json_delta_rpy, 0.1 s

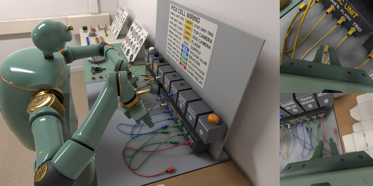R 455 -379 256, 50 0 -87, 0 -100 0, 22. L 533 137 71, 42 27 -87, 55 -84 0, 22. Camera 281 -844 742, 23 78 -58, 96 -29 0

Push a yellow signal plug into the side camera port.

{"left": {"position": {"x": 0.0, "y": -0.2, "z": -1.9}, "rotation": {"roll": 0.0, "pitch": 0.1, "yaw": 0.4}}}
